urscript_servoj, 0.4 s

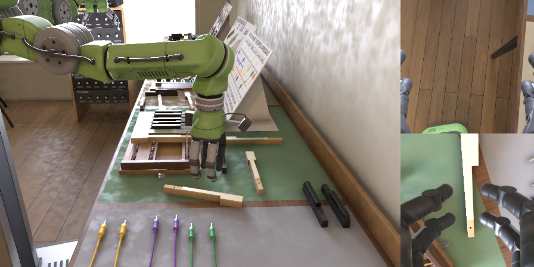R joints 27 -15 78 32 141 117 -122, 461 -392 78, -1 0 -100, -56 -83 0, 29, tips 19 -22 147, 18 22 147, -18 22 147, -18 -22 146. L joints 61 -29 94 53 136 107 -107, 283 655 262, 9 52 -85, 99 -17 0, 126, tips 18 74 147, 18 -74 147, -18 -74 147, -18 74 147. Torso joints 760. Base. Camera 250 -1051 486, 25 87 -42, 96 -28 0
servoj([0.4750, -0.2696, 1.3649, 0.5623, 2.4578, 2.0454, -2.1320]) # right
rq_move(197) # right
set_thumb([0.019, -0.022, 0.147]) # right
set_index([0.018, 0.022, 0.147]) # right
set_middle([-0.018, 0.022, 0.147]) # right
set_ring([-0.018, -0.022, 0.146]) # right
servoj([1.0678, -0.5003, 1.6489, 0.9182, 2.3745, 1.8638, -1.8719]) # left
rq_move(0) # left
set_thumb([0.018, 0.074, 0.147]) # left
set_index([0.018, -0.074, 0.147]) # left
set_middle([-0.018, -0.074, 0.147]) # left
set_ring([-0.018, 0.074, 0.147]) # left
set_torso([0.760])
set_base([0.000, 0.000, 0.0000])

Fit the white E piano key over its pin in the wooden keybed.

servoj([0.4800, -0.2655, 1.3151, 0.5731, 2.4860, 1.9796, -2.1282]) # right
rq_move(198) # right
set_ring([-0.018, -0.022, 0.147]) # right
